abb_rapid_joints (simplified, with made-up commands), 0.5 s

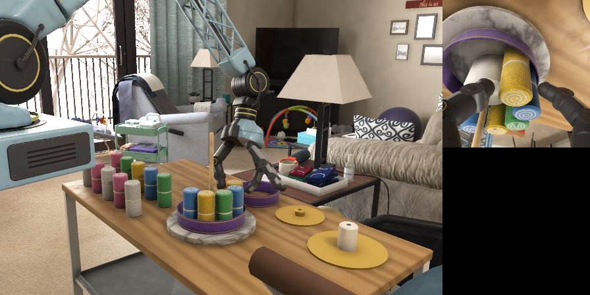R joints -15 50 -29 106 18 48 52, 607 -106 112, -33 -9 -94, 26 -97 1, 57, tips 0 -41 176, 30 122 160, 0 39 178, -30 125 157. Torso joints 553. Camera -226 -736 473, 75 61 -24, 64 -77 1
MoveAbsJ [-14.6,50.2,-28.6,105.9,18.3,48.4,52.2], v10, fine, tool0;
g_MoveTo 57.2;
Set_thumb [0.0,-41.2,175.7];
Set_index [30.3,121.8,159.6];
Set_middle [0.0,39.4,178.2];
Set_ring [-30.3,124.7,156.8];
Set_torso [553.4];

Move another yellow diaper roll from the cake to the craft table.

MoveAbsJ [-14.6,50.2,-28.6,106.0,18.3,48.3,52.2], v10, fine, tool0;
g_MoveTo 44.3;
Set_thumb [0.0,-34.4,175.8];
Set_index [30.3,125.6,155.8];
Set_middle [0.0,31.8,178.2];
Set_ring [-30.3,124.3,157.2];
